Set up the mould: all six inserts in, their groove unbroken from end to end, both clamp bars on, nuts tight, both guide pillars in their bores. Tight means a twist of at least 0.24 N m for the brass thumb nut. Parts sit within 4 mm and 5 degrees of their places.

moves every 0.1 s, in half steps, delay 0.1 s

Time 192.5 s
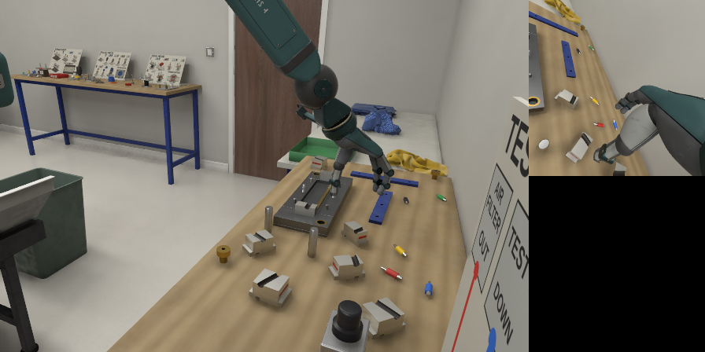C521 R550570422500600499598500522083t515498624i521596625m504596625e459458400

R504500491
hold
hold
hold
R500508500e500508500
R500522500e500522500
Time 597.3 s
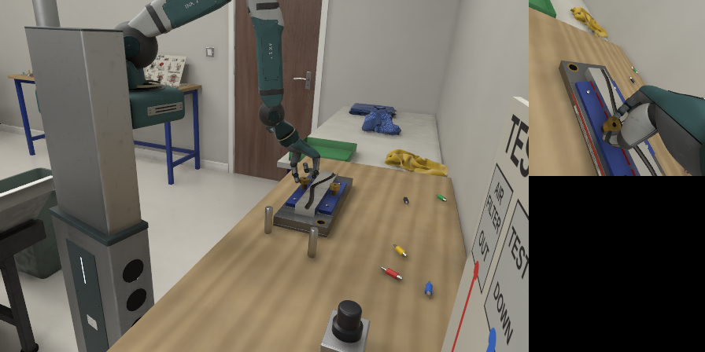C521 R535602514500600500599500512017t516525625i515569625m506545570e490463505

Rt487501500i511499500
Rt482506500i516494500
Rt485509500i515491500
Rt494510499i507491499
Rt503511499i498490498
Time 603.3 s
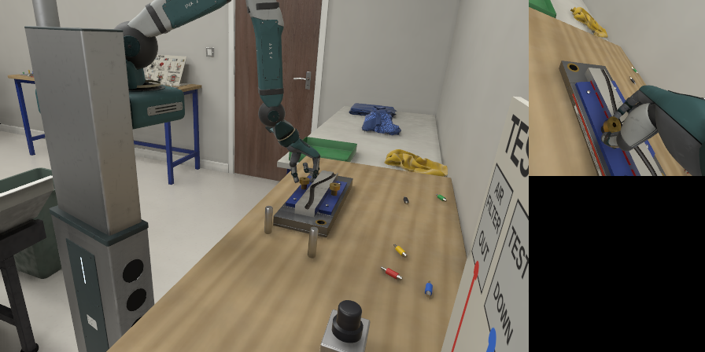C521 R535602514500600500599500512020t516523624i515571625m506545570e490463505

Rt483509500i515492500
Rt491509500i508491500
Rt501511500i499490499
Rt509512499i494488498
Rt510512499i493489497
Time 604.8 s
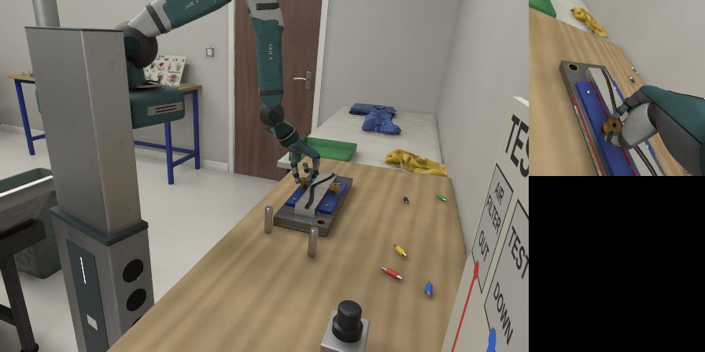C521 R535602514500600500599500512015t513527625i516567625m506545570e490463505

Rt502495500i499504500
Rt499496500i501504500
R500500500t492498500i507502500
Rt485503500i514497500
Rt482508499i516493499
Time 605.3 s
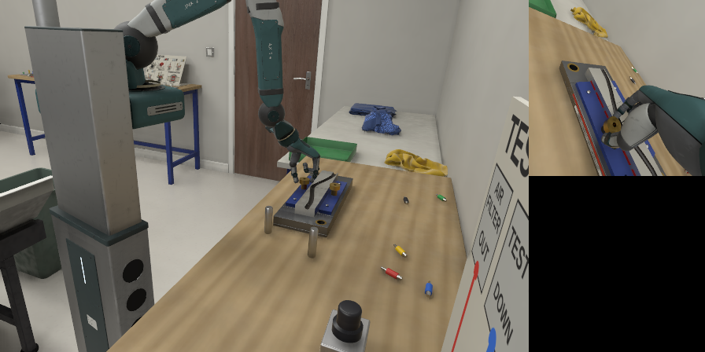C521 R535602514500600500599500512021t514522625i517571625m506545570e490463505

Rt488509499i512491499
Rt497510500i503491499
Rt506511500i496489499
Rt510512499i493488497
Rt510508500i494492498
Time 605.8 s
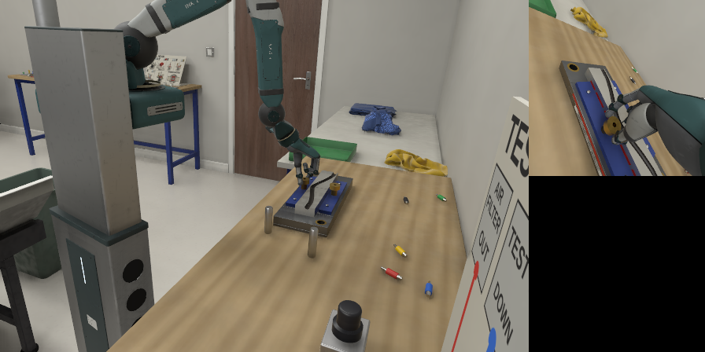C521 R535602514500600500599500512005t498533625i532560625m506545570e490463505

Rt510507499
Rt511507499i493493497
Rt512507498i493493497
Rt513508497i492493496
Rt513509497i492492496
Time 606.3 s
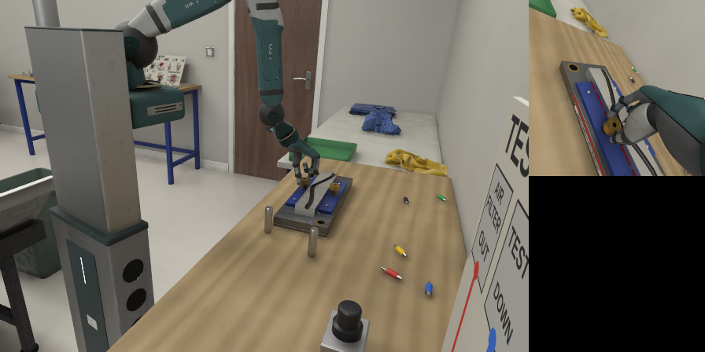C521 R535602515500600500599500512009t503530625i527563625m506545570e490463505

Rt513511497i493491497
Rt511512497i494490497
Rt509513496
Rt504499500i497501500
Rt502496500i499504500
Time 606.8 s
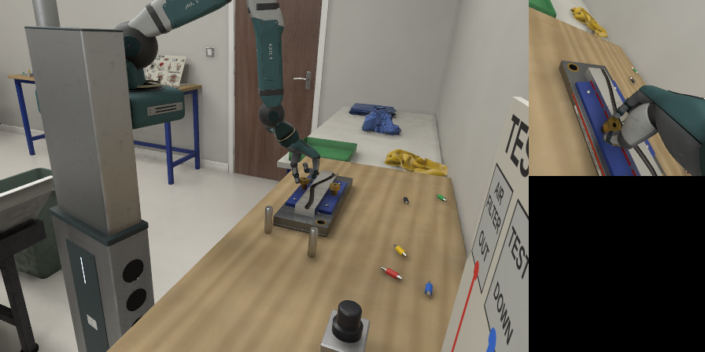C521 R535602514500600500599500512015t515526625i515567625m506545570e490463505

Rt501496500i500505500
Rt495497500i504503500
Rt487501500i511499500
Rt482506500i516494500
Rt484509499i515491499
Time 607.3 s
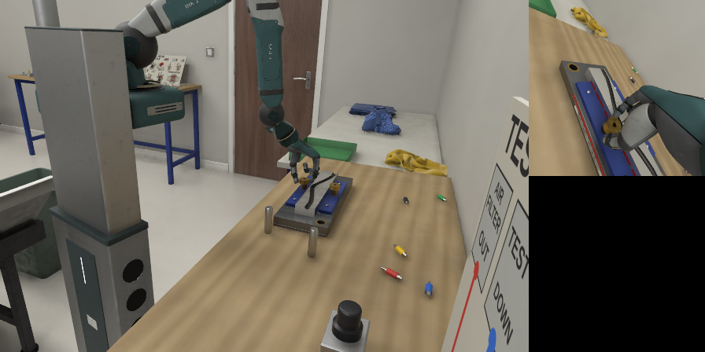C521 R535602514500600500599500512021t511522625i519571625m506545570e490463505

Rt494510499i507491499
Rt503511499i498490498
Rt509512500i493488498
Rt511508500
Ri494492498
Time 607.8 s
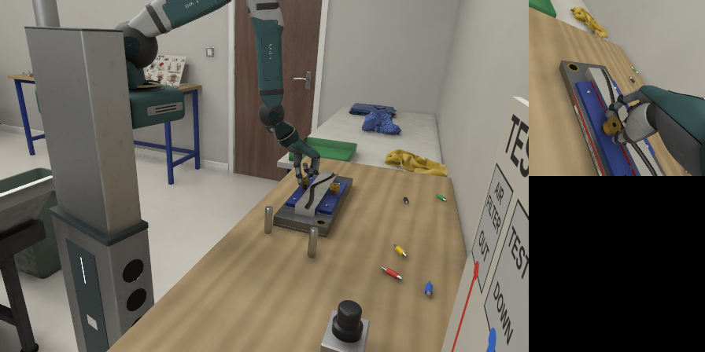C521 R535602514500600500599500512004t498533624i531560624m506545570e490463505

Rt511507499i494493497
Rt511507499i493493497
Rt512508498i492493497
Rt513509497i492492496
Rt513510497i492491497
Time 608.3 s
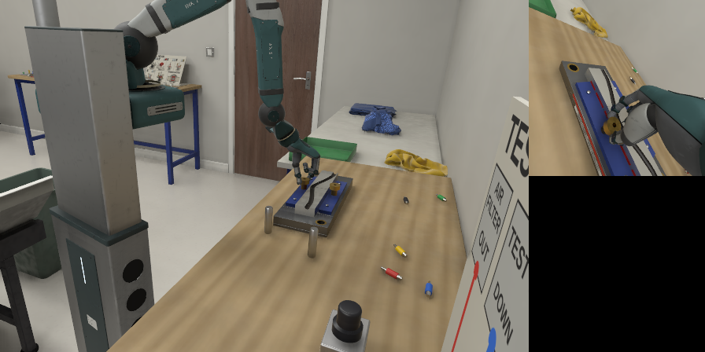C521 R535602515500600500599500512010t503529625i526563626m506545570e490463505

Rt512511497i494490497
Rt510513497i496489497
Rt504500499i497500499
Rt503497499i499503499
Rt502496500i499504500
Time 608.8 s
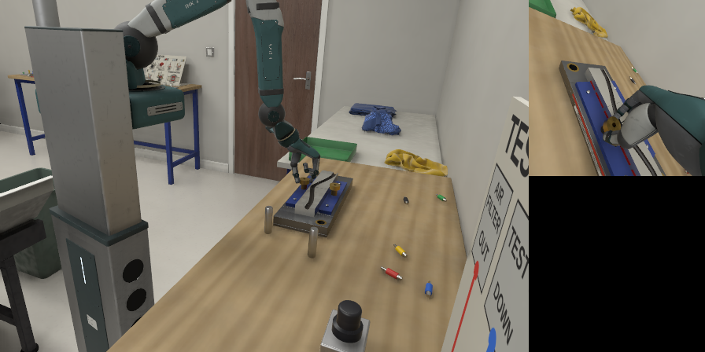C521 R535602514500600500599500512015t515526625i515567625m506545570e490463505

Rt498497500i501503500
Rt490499500i508501500
Rt483504500i515496500
Rt483508500i517492500
Rt489510500i510491500
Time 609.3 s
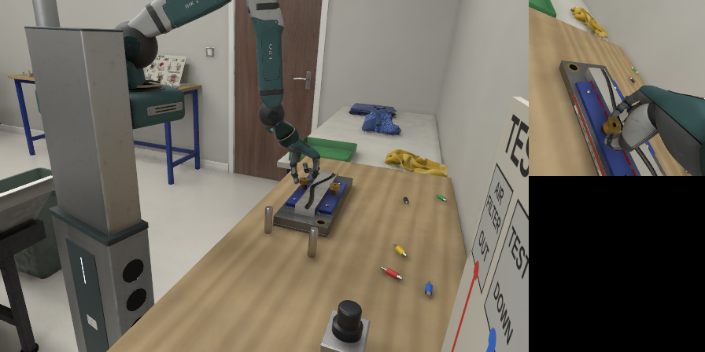C521 R535602514500600500599500512020t507523625i523570625m506545570e490463505

Rt499511500i501490499
Rt507512499i494489498
Rt510512499i493489497
Rt511507500i494492498
Rt511506499i494492497
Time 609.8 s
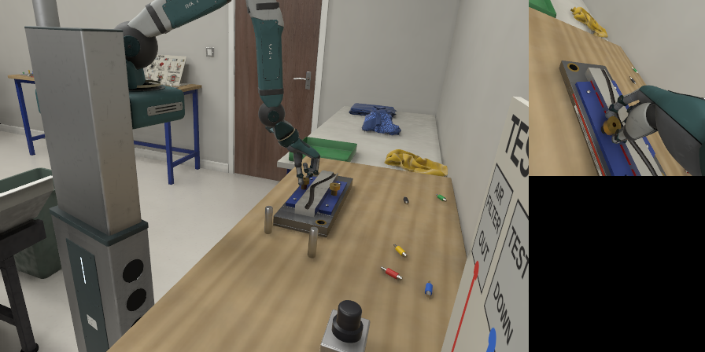C521 R535602514500600500599500512004t498533625i530560625m506545570e490463505

Rt512506499i494493497
Rt512508498i493493496
Rt513509497i492492496
Rt513510497i492492497
Rt513511497i493490497
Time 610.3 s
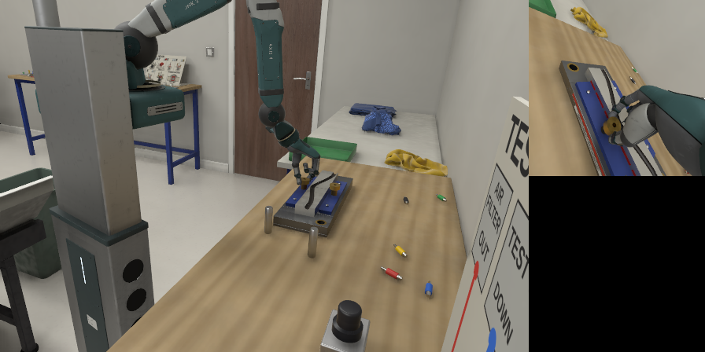C521 R535602514500600500599500512011t505529625i524565625m506545570e490463505

Rt511512497i495489497
Rt509513497
Rt504499500i499502500
Rt502496499i499504500
R500500500t500496499i500504499
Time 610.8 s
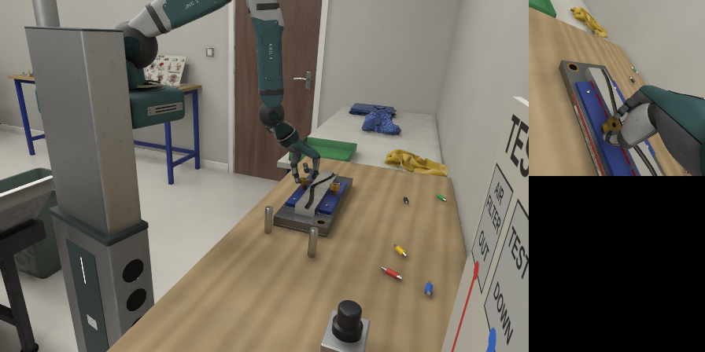C521 R535602514500600500599500512015t515526625i515568625m506545570e490463505

Rt494498500i506502500
Rt486502500i513498500
Rt482507500i516493500
Rt486509500i513491500
Rt495510500i505491499
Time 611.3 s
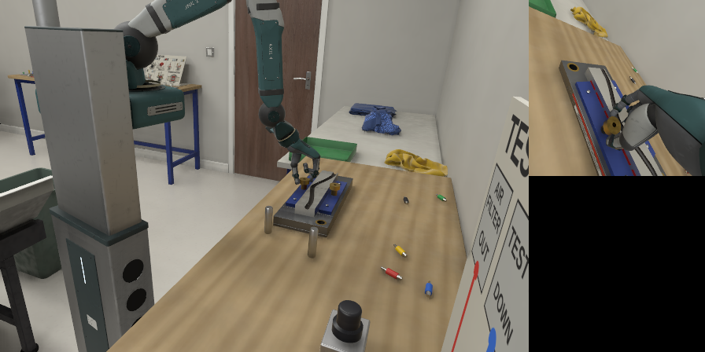C521 R535602514500600500599500512017t503525625i527569625m506545570e490463505

Rt505511499i497490498
Rt510513499i493488497
Rt511508500i494492498
Rt511506500i494492498
R500500500t511506499i493493497
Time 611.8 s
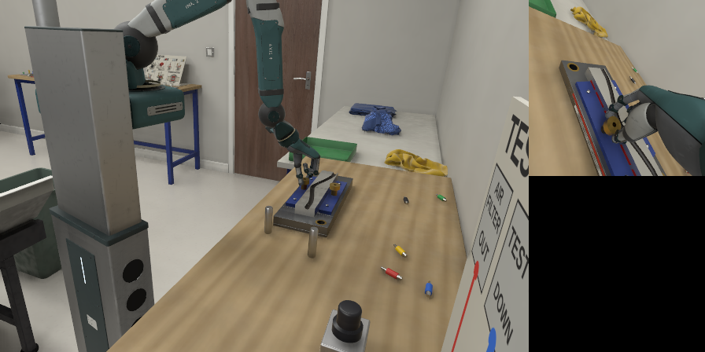C521 R535602514500600500599500512004t499533625i531560625m506545570e490463505

Rt512507498i493493497
Rt512508497i492493496
Rt513509497i492492496
Rt513510497i493491497
Rt512511497i494490497
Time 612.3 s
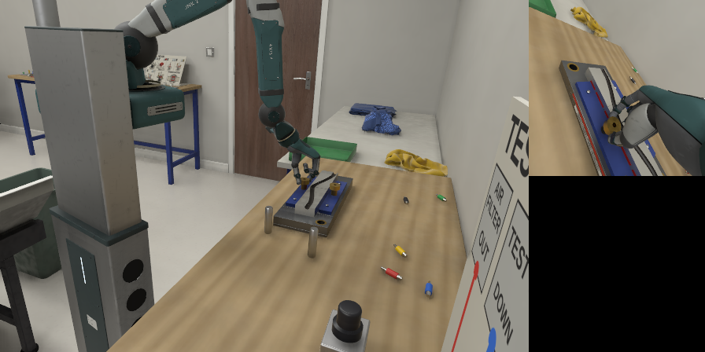C521 R535602514500600500599500512012t506528624i522565625m506545570e490463505

Rt510513497
Rt505500500i498501500
Rt503497500i499504500
Rt502496500i500504500
Rt497497500i503503500
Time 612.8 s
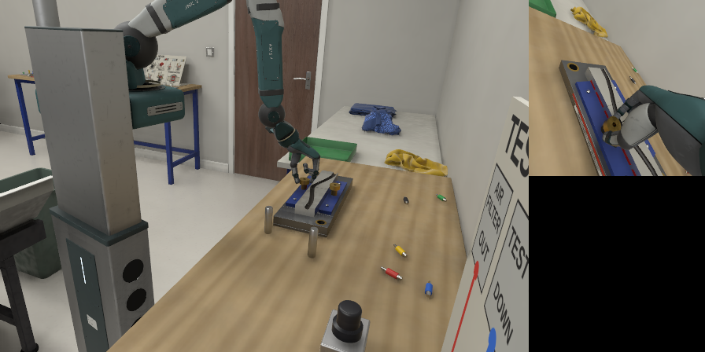C521 R535602514500600500599500512017t515525625i515569625m506545570e491463505

Rt489500500i510500500
Rt482505500i515495500
Rt483509500i515491500
Rt491509499i508491499
Rt502511499i500490498
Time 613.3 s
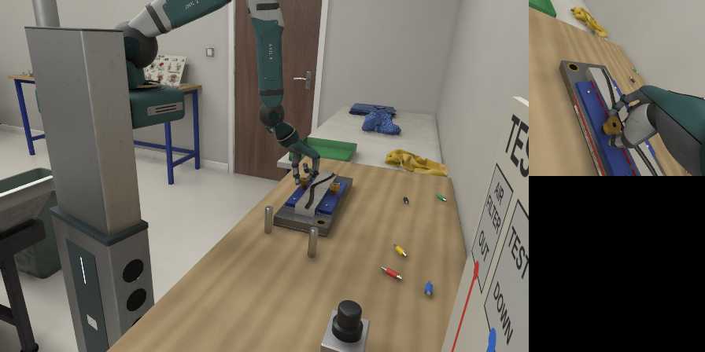C521 R535602514500600500599500512015t499526625i530567625m506545570e490463505

Rt508512499i494489497
Rt509511499i493489497
Rt510507500i494492498
Rt511506500i494493498
Rt512506499i493493497
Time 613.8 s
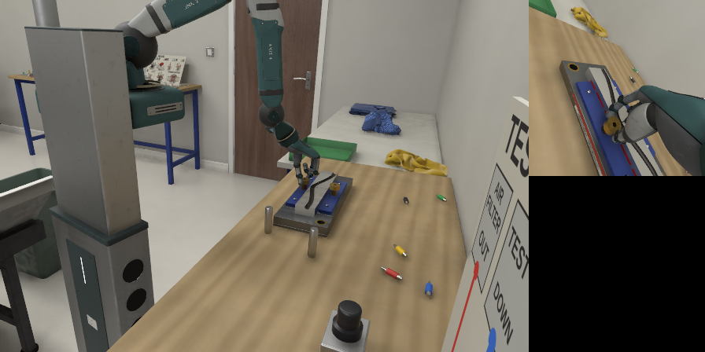C521 R535602514500600500599500512004t499533624i530560625m506545570e490463505

Rt513507498i493493497
Rt513508497i492492496
Rt513510497i492492497
Rt512511497i493490497
Rt511512497
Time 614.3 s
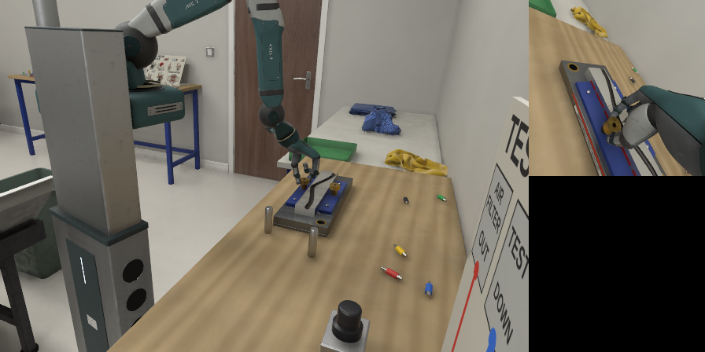C521 R535602514500600500599500512013t508527625i521566625m506545570e490463505

Ri498489497
Rt503498500i498502500
Rt502495500i499505500
Rt499496500i501504500
Rt492498500i507502500
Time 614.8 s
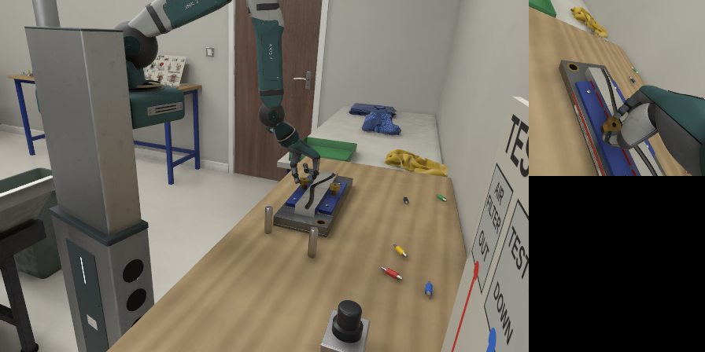C521 R535602514500600500599500512018t516524625i514569625m506545570e490463505

Rt485503500i514497500
Rt482508500i516493500
Rt488510499i512491499
Rt497511499i503491499
Rt506512499i496489498
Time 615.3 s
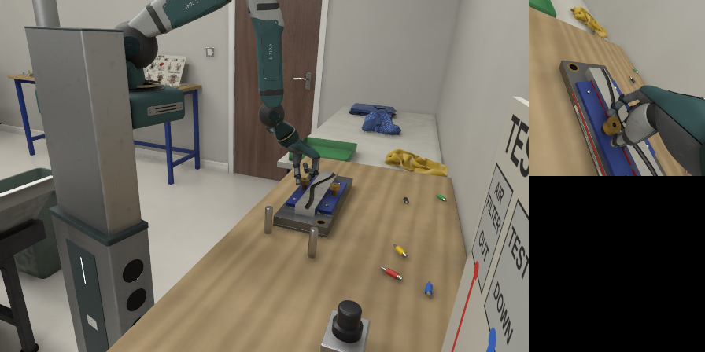C521 R535602514500600500599500512012t497528625i532565625m506545570e490463505

Rt510512499i493488497
Rt511507500i494492498
hold
Rt511506499i493493497
Rt512507498i493493496
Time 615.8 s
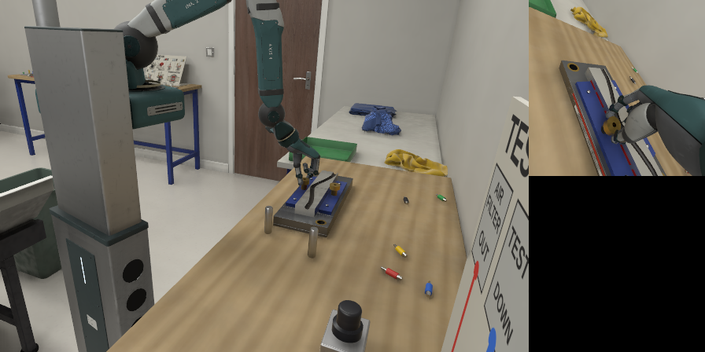C521 R535602514500600500599500512006t500532625i530561625m506545570e490463505

Rt513508498i492493497
Rt513509497i492492496
Rt513510497i493491497
Rt512512497i495490497
Ri497489497
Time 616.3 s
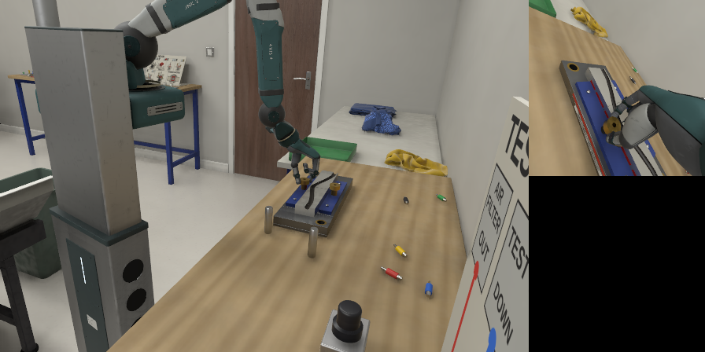C521 R535602514500600500599500512014t510527625i519566625m506545570e490463505

Rt504499500i497501500
Rt503496499i498504500
Rt502496499i499504500
Rt496497500i504503500
Rt488501500i512499500
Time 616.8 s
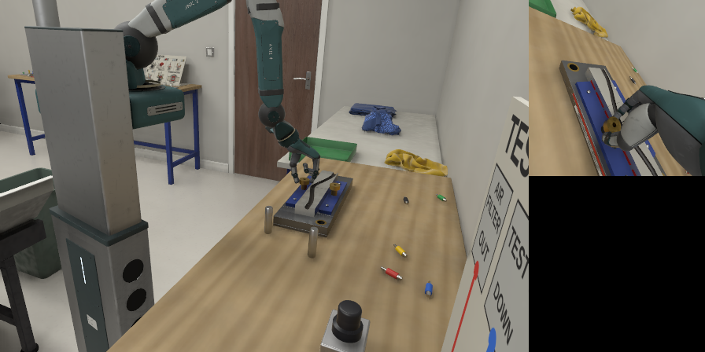C521 R535602514500600500599500512019t516523624i514570625m506545570e490463505

Rt482506500i516494500
Rt484509500i515491500
Rt493510500i507491499
Rt503511499i498490498
Rt509513499i493488497
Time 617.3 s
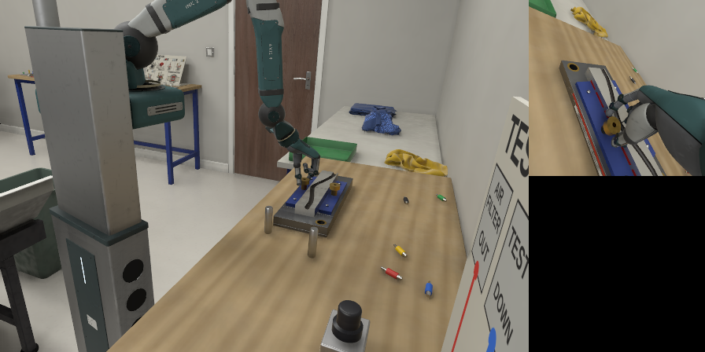C521 R535602514500600500599500512010t496529625i533563625m506545570e490463505

Rt511508500
R500500500i494492498
Rt511506499
Rt512507499i493493497
Rt513507498i492493497
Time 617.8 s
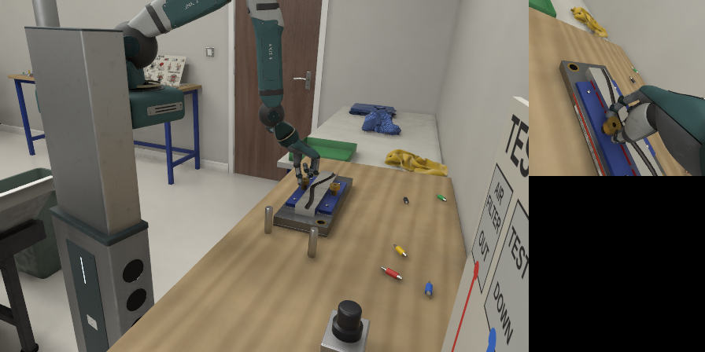C521 R535602514500600500599500512006t500532625i530561625m506545570e490463505

Rt514508497i491493496
Rt514510497i492492496
Rt513511497i493490497
Rt512512497
Rt508500500i496501500
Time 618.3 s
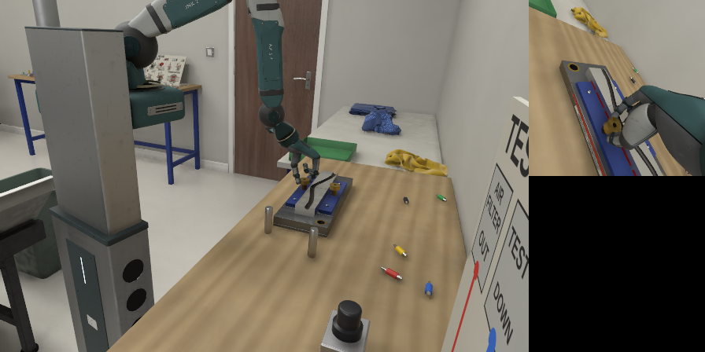C521 R535602515500600500599500512014t508527624i519566625m506545570e491463505

Rt507497500i498503500
Rt506496500i498505500
Rt499497500i501503500
Rt491499500i508500500
Rt484504500i515495500
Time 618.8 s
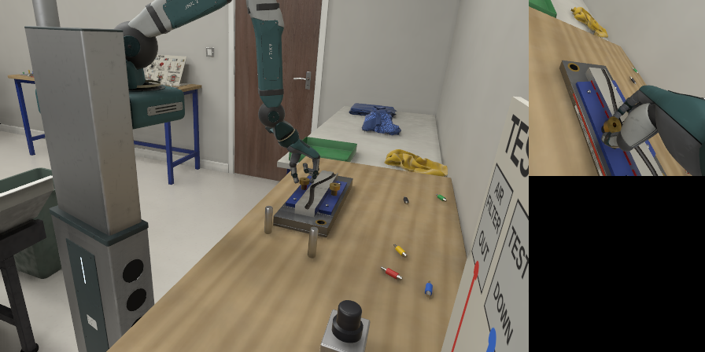C521 R535602514500600500599500512020t516523624i515571626m506545570e491463505

Rt483508500i516492500
Rt489509500i510491499
Rt499511499i501491498
Rt508513499i495489497
Rt510512499i493489497
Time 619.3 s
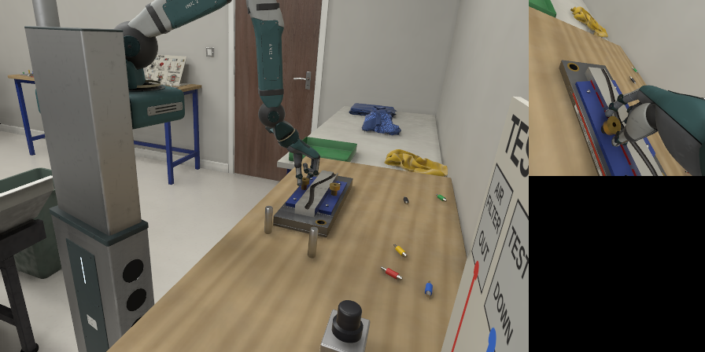C521 R535602514500600500599500512007t497531625i532561625m506545570e490463505

Rt510506500i494492498
Rt511506500
Rt512506499i494493497
Rt513506499i493493497
Rt515506498i492494497
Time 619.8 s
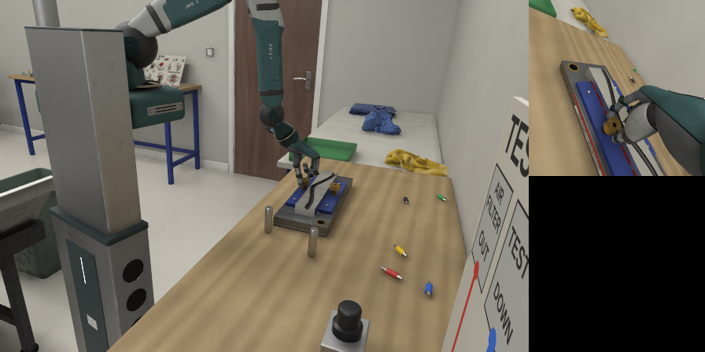C521 R535602515500600500599500512005t499533624i528561625m506545570e491463505

Rt517507498i492493497
Rt517508498i492493497
Rt518510498
Ri496490497
Rt513497501i496503500
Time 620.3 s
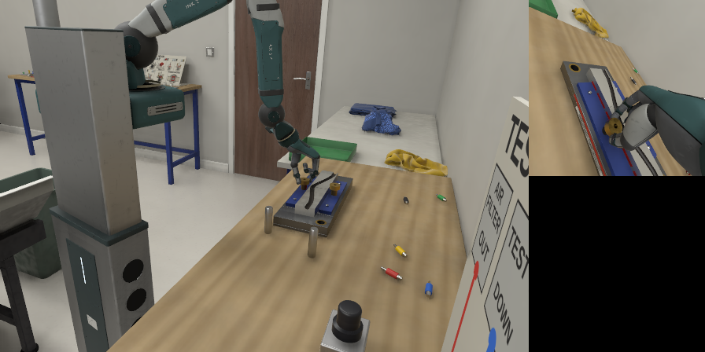C521 R535602515500600500599500513013t503528623i518565625m506545570e491463506

Rt513495501i496506500
Rt508496500
Rt496498500i505502500
Rt487502500i513498500
Rt482507500i517493500
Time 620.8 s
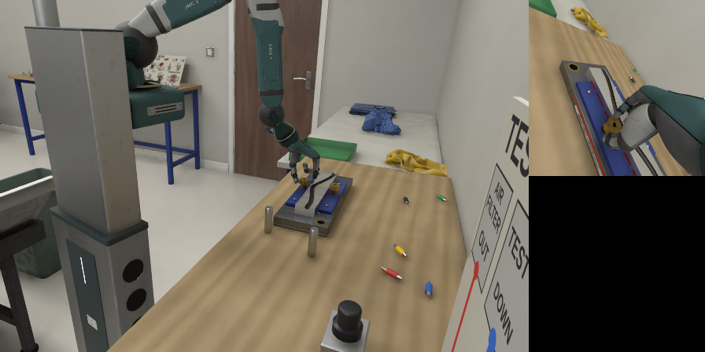C521 R535602514500600500599500512021t513522624i518571625m506545570e490463505

Rt486509500i513491500
Rt495510500i505491499
Rt505511499i497490498
Rt510512499i493488497
Rt511507500i494491498
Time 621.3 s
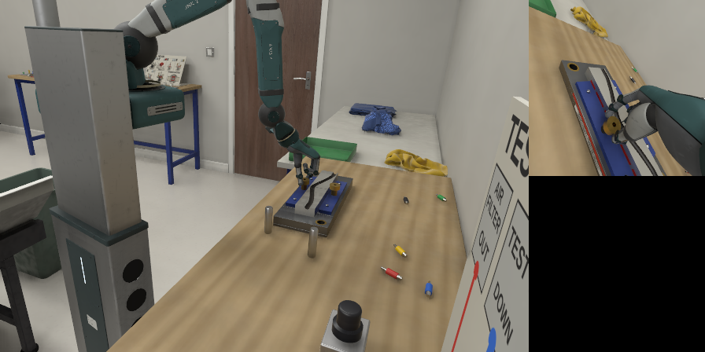C521 R535602514500600500599500512004t498534624i532560625m506545570e490463505

Ri494492498
Rt511506499i493493497
Rt512507499i493493497
Rt513507498i492493496
Rt515508498i492493497
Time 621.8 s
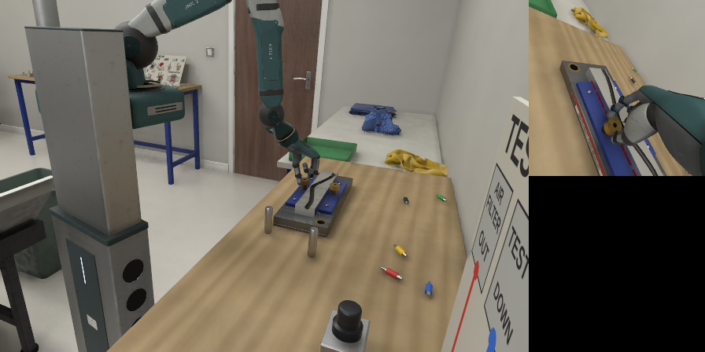C521 R535602515500600500599500512008t500531624i527562625m506545570e490463505

Rt516509498i492492497
Rt516509498i493491497
Rt516511497
Rt512510498i497490497
Rt512504500i498497499
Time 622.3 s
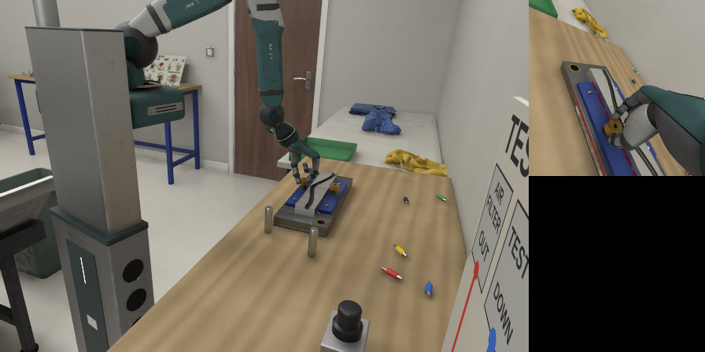C521 R535602515500600500599500513013t504527623i517566625m506545570e490463506

Rt512497501i498504500
Rt511495501i499505500
Rt506496500i499504500
Rt501497500
Rt499499500
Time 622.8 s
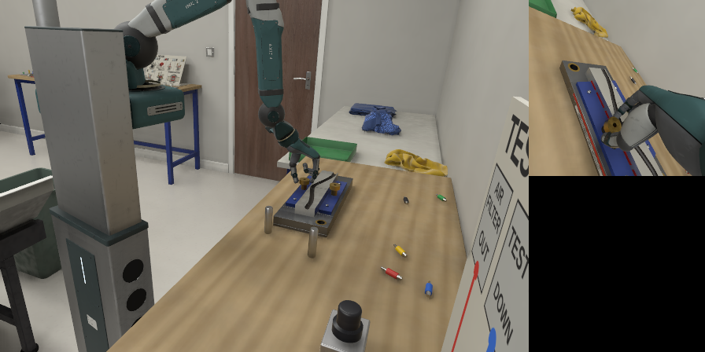C521 R535602515500600500599500512021t516522624i515571625m506545570e490463505

Ri501500500
Ri501500500m500500501
Rm500500502
hold
Rt500498500i500502500m500500502
R500502500m500500502
hold
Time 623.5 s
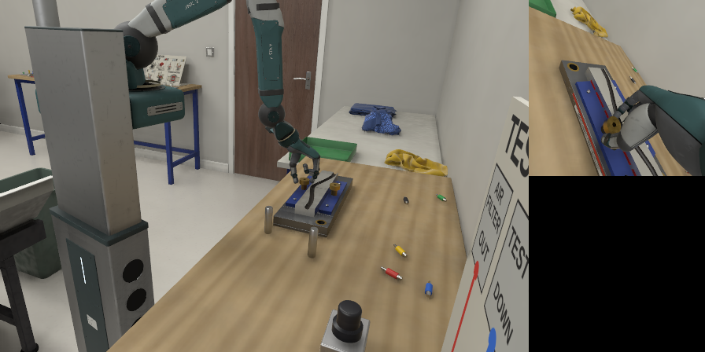C521 R535602514500600500599500512022t515521625i515572625m506545572e490463505

Rm500499502
R500502500
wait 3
R500502500
hold
hold
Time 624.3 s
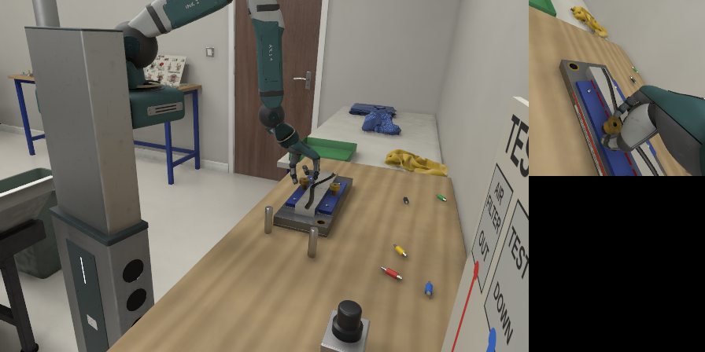C521 R535603514500600500599500512024t515520625i515574625m506544574e491464505

R500502500
hold
hold
R500500500i499501500
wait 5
Rt500506500i500496500
hold
Ri501495500
Rt500505500i501495500
Rt500499500i500495500
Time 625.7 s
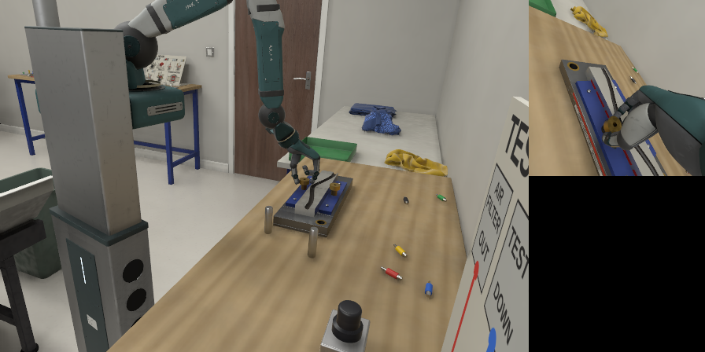C521 R535603514500600500599500512018t515524625i515571625m506544574e491464505

Rt500499500i500496500
Rt500505499i500497499
R498502501t501510498i501493498m500500497
Rt501514497i502490497
R500502500m500500497
R500504500i501489497m500500497
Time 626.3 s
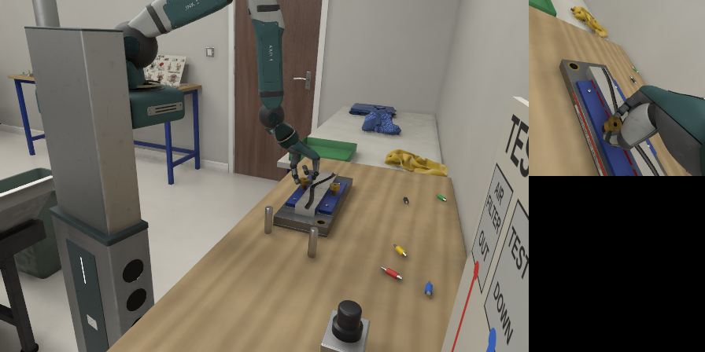C521 R535603514500600500599500512014t515527624i516568625m507544572e491464505

Rm500500497
Rm500500497
hold
R500504500m500500497
hold
R500502500
Rm500500497
